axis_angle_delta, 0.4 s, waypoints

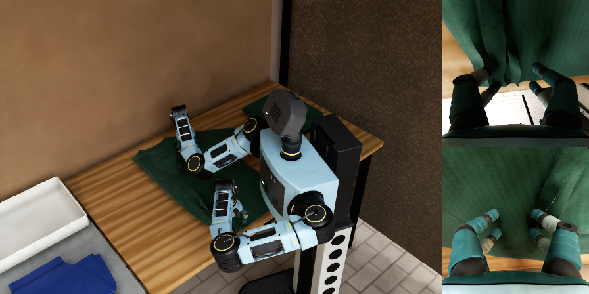R 266 -617 26, -11 -7 -99, 99 -4 -11, 49, tips 18 -33 131, 19 33 131, -19 33 131, -19 -33 131. L 217 -111 27, -16 -6 -99, -92 -35 17, 50, tips 19 33 131, 19 -33 131, -19 -33 131, -19 33 131. Base. Camera 568 989 1364, -21 -74 -64, -95 31 -4

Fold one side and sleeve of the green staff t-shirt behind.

right position: -2.5 0.2 0.0; rotation: 0.62 0.78 0.07 2.4; gripper: 5.1; thumb: 0.0 0.0 0.0; index: 0.0 0.0 0.0; middle: 0.0 0.0 0.0; ring: 0.0 0.0 0.0
left position: -2.6 -0.9 0.0; rotation: -0.28 0.96 0.02 1.9; gripper: 4.8; thumb: 0.0 0.0 0.0; index: 0.0 0.2 -0.1; middle: 0.0 0.0 0.0; ring: 0.0 0.1 0.0
base: 0.0 0.0 0.0
